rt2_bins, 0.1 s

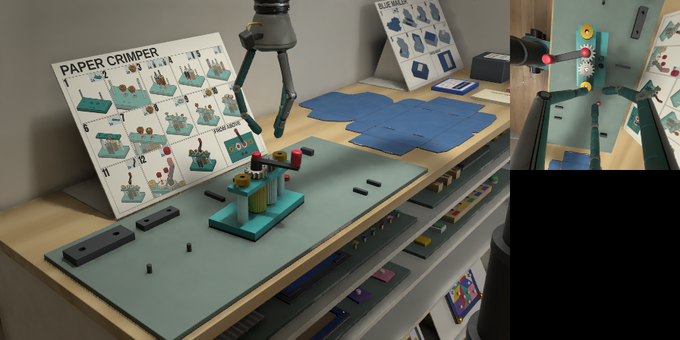R 481 -13 152, -1 1 -100, 96 -29 -1, 32, tips 0 -22 200, 20 11 200, -20 11 200. Base. Camera -152 692 485, 63 -66 -40, -73 -69 -1

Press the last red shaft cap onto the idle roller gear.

0 135 113 117 129 128 131 207 128 128 128 128 128 128 128 128 128 128 128 128
